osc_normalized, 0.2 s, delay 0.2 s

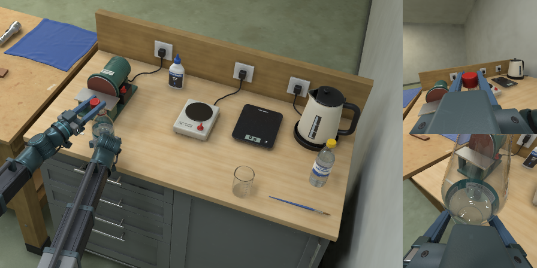R 850 53 104, 62 41 -67, 56 -83 0, 75. L 845 61 295, 94 -32 13, -32 -95 1, 34. Camera -232 -585 1397, 69 18 -71, 33 -94 8

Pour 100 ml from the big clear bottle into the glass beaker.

[0.027, -0.230, 0.000, -0.052, -0.033, -0.102, -0.62, -0.022, -0.106, -0.026, 0.014, 0.015, -0.079, 1.00]
